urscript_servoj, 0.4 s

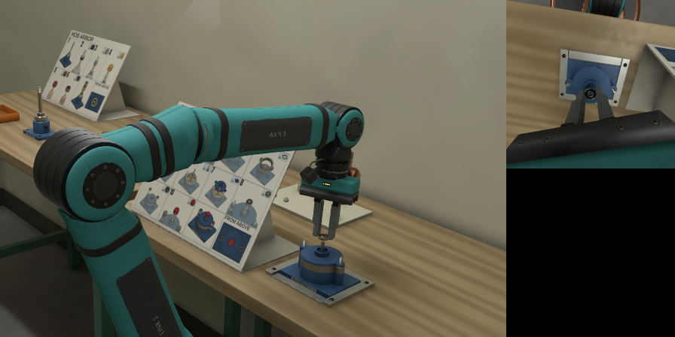R joints 61 -27 122 -2 90 -23, 203 -269 111, -8 6 -99, 61 79 0, 21. Base. Camera -1027 165 696, 92 -21 -33, -20 -98 5
servoj([1.0577, -0.4646, 2.1323, -0.0395, 1.5656, -0.4010])
rq_move(207)
set_base([0.000, 0.000, 0.0000])

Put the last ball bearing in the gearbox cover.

servoj([1.0576, -0.4642, 2.1523, -0.0395, 1.5452, -0.4001])
rq_move(226)
set_base([0.000, 0.000, 0.0005])
